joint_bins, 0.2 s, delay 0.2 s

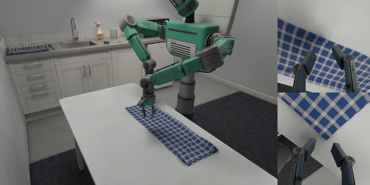R joints 108 1 42 119 -96 -40 79, 326 -62 92, 0 0 -100, 55 -84 0, 35. L joints 93 32 60 94 -89 -62 98, 519 224 99, 0 1 -100, 61 -80 -1, 36. Torso joints 376. Base. Camera 1056 1046 715, -45 -78 -43, -86 50 -1

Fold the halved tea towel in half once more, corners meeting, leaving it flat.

127 129 130 129 127 125 148 77 124 106 132 117 130 125 117 79 127 128 128 128
